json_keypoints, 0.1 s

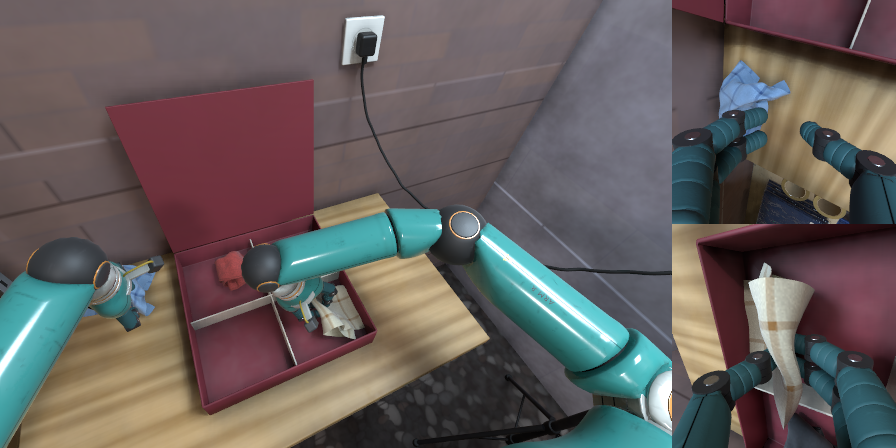R 518 4 805, -4 -45 -89, 9 89 -46, 0, tips 0 -8 145, 12 7 146, -12 7 147. L 659 328 888, 37 3 -93, -93 -7 -37, 28, tips 0 23 145, 12 -22 147, -12 -22 147. Base. Camera 252 191 1447, 53 -39 -75, -51 -85 8
{"right": {"points": [523.4, 58.4, 912.0, 517.5, -4.8, 809.8, 519.3, 12.9, 800.7], "thumb": [0.0, -7.7, 144.6], "index": [11.5, 7.1, 145.9], "middle": [-11.5, 7.1, 146.5]}, "left": {"points": [613.9, 324.7, 999.7, 636.3, 326.2, 879.4, 680.8, 329.5, 897.3], "thumb": [0.0, 22.8, 145.3], "index": [11.5, -22.3, 146.8], "middle": [-11.5, -22.4, 146.9]}, "base": [0.0, 0.0, 0.000]}

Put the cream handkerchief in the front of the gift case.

{"right": {"points": [524.1, 69.2, 905.1, 518.1, 4.0, 804.0, 519.9, 21.5, 794.6], "thumb": [0.0, 0.3, 140.9], "index": [11.5, 0.6, 143.1], "middle": [-11.5, -0.6, 143.4]}, "left": {"points": [614.0, 325.0, 999.6, 636.2, 326.5, 879.3, 681.0, 329.8, 897.3], "thumb": [0.0, 22.9, 145.3], "index": [11.5, -22.2, 146.9], "middle": [-11.5, -22.4, 147.0]}, "base": [0.2, 0.1, 0.000]}
